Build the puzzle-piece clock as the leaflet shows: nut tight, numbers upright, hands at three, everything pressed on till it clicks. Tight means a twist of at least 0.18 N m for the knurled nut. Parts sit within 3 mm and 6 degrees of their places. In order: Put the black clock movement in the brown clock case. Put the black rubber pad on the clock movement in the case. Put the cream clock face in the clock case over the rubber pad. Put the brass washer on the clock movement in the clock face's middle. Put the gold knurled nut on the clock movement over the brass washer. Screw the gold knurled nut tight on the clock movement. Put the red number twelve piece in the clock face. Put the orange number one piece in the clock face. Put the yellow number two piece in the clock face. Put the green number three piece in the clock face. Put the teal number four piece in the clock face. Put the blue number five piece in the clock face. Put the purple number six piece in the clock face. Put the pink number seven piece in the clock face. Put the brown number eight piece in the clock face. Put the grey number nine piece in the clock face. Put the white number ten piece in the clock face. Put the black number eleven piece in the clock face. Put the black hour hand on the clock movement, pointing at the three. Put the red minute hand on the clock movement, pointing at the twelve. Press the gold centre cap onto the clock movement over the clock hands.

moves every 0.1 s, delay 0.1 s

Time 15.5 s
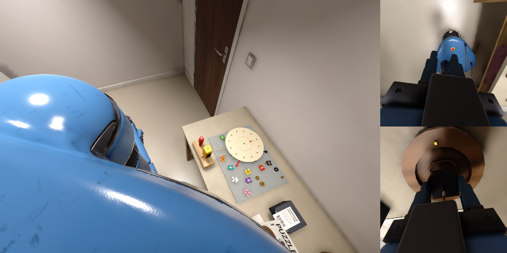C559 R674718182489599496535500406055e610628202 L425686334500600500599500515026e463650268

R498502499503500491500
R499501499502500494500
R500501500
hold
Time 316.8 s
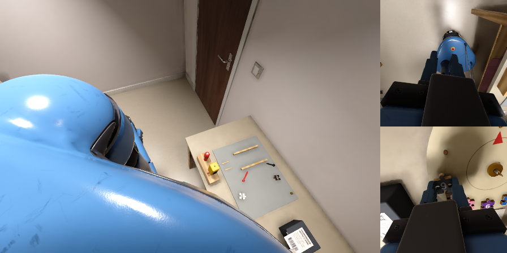C559 R670720183500600500534500406032e596638204 L424686335500600500599500515026e462650269

hold
hold
R500507499500500500490
R500514498500500500490
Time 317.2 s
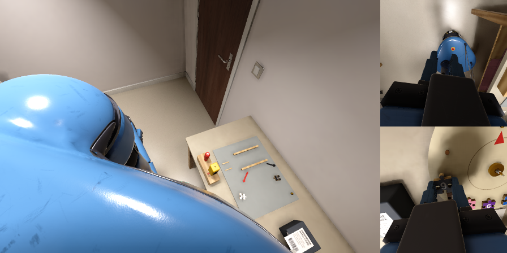C559 R671720183500600500534500406032e597638203 L424686335500600500599500515026e463650268

R500515499500500500490
R500512500
R500508500
R499506499
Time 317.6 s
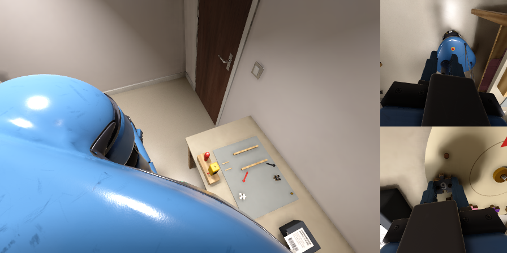C559 R671726182500600500534500406031e600636202 L424686335500600500599500515026e463650268

R499506499
hold
hold
hold
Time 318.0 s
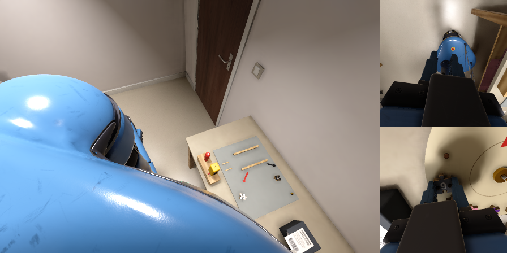C559 R671726182500600500534500406031e601636202 L425686334500600500599500515026e463650268

hold
R499505499
R499503499500500501515
R499503499500500501510
R499503500500500500500
hold
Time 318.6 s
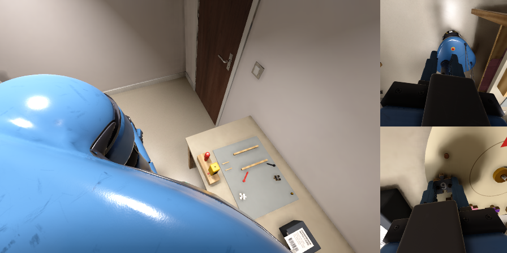C559 R671726182500600500534500406031e600636202 L424686334500600500599500515026e463650268

hold
hold
R500500499
R500493500
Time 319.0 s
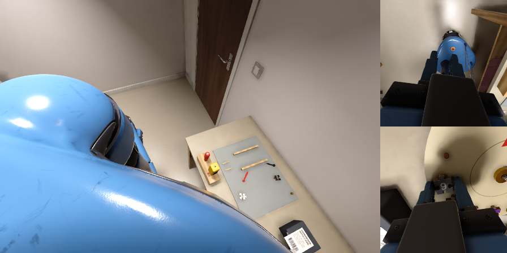C559 R671727182500600500534500406041e600636202 L424686335500600500599500515026e463650268

R500485500
R501472501
R501460501
R500454500
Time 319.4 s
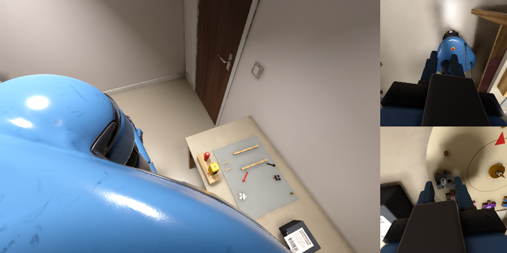C559 R671720182500600500534500406041e596638203 L424686335500600500599500515026e462650268

R500454500
R499455501
R496458505
R488469515500502501500
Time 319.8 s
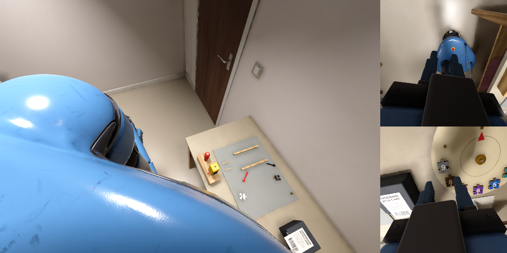C559 R671699183501600500534499406041e593640204 L424686335500600500599500515026e463650268

R480481526500504501500
R474491536500505501500
R470496543500505500503
R468499545500506500500
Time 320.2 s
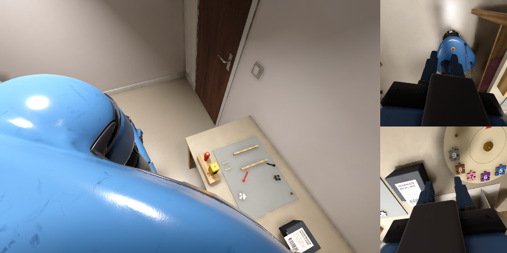C559 R663690193500600499529499404041e585644209 L424686335500600500599500515026e462650268

R468501544501506501500
R468501544501505501500
R468501545500506500500
R468500544500506500500
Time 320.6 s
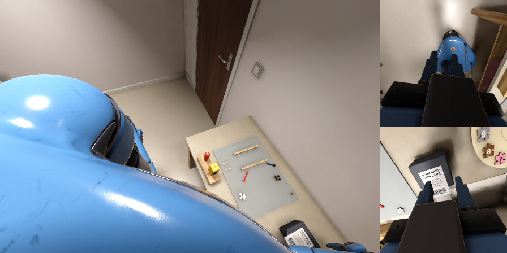C559 R649689213500600499521499402044e571648215 L424686335500600500599500515026e463650268

R467500543501506501500
R463501541501506501500
R460502537501505500500
R457501533501505500500
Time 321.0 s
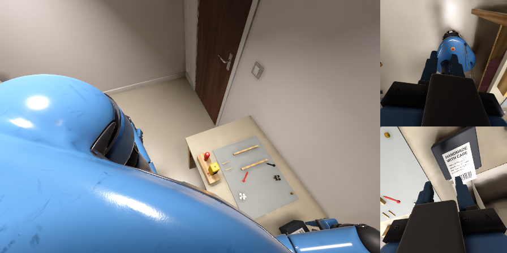C559 R634689232500600499512499401044e558650217 L424686335500600500599500515026e463650268

R455500529501506501500
R453500528501506501500
R453500529500506500500
R453500528500506500500
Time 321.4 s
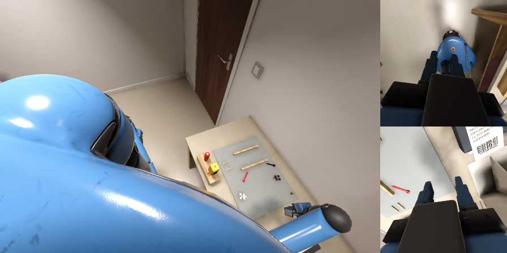C559 R614689245500600499503499400044e545650212 L424686335500600500599500515026e463650268

R453500527501506501500
R454500529501506501500
R456501529501505501500
R461503525501504501500
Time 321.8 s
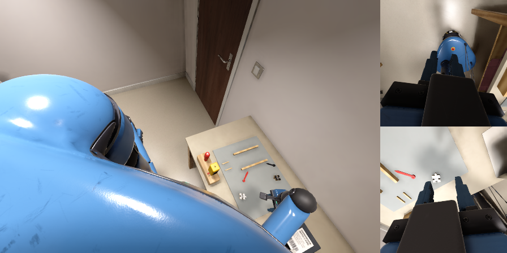C559 R594689258501600499494499400044e540648202 L424686335500600500599500515026e463650268

R469507519501504501500
R481518512
R492531505
R498542502
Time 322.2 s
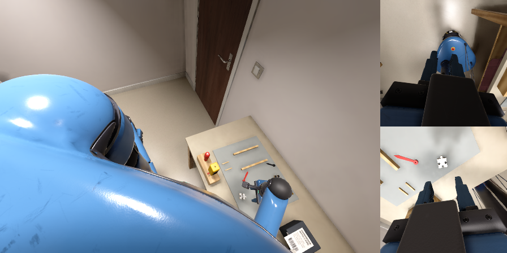C559 R581693266500600499489499401044e543648197 L424686335500600500599500515026e463650268

R500547501
R501548500
R501544500
R500532500
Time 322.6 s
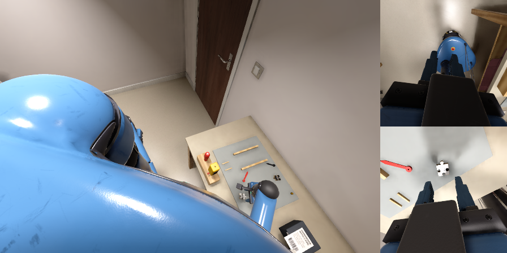C559 R580713267500600499489499401044e543648197 L424686335500600500599500515026e463650268

R500520500
R500509499
R500502499
hold
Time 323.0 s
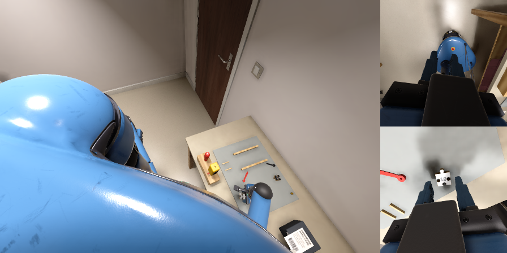C559 R580723267500600500489500401044e543648198 L424686335500600500599500515026e463650268

hold
R500500500500501500500
R500501500
R499507501
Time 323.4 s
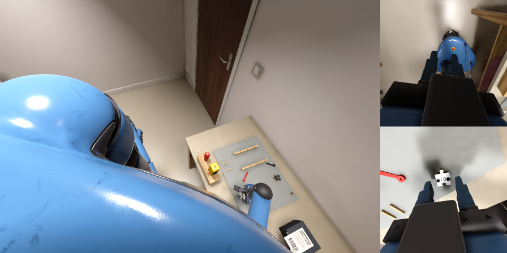C559 R580723267500600500488500401044e543648198 L424686335500600500599500515026e463650268

R498514502500501499500
R498517501
R499516501
R499510500
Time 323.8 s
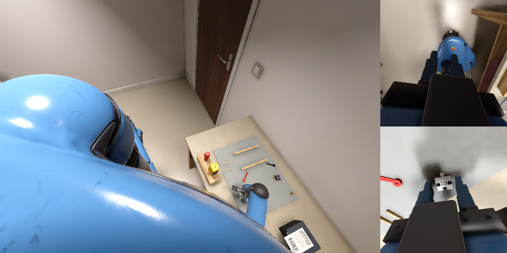C559 R580730267501600500487500401044e544648199 L424686335500600500599500515026e463650268

R499504500500500500485
R500501500
R501500500
hold
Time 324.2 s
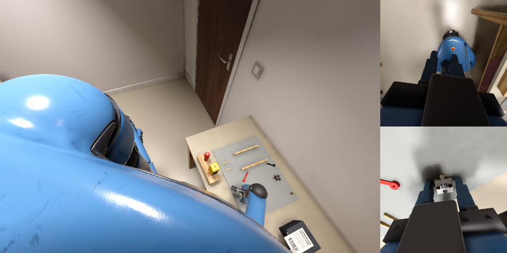C559 R580732267501600500487500401042e545648200 L424686335500600500599500515026e463650268

R500500500
hold
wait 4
R500493500
R499485500
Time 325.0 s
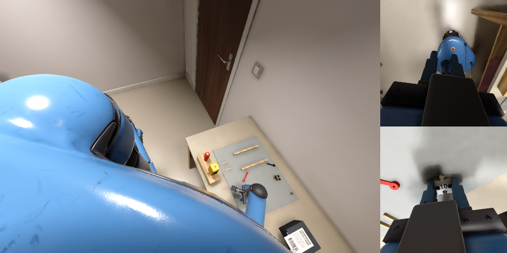C559 R580732267501600500487500401032e545648200 L424686335500600500599500515026e463650268

R499472500
R500460500
R500456500
R501456499
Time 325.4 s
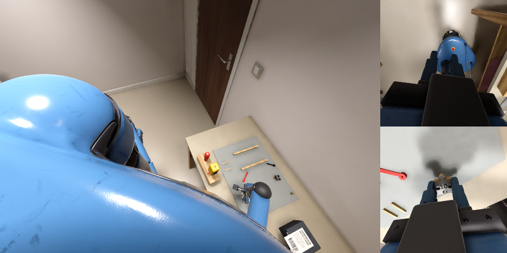C559 R579720267501600500487500401032e543648197 L424686335500600500599500515026e463650268

R505460496
R512466493
R524478486500499501500
R536489479500498501500
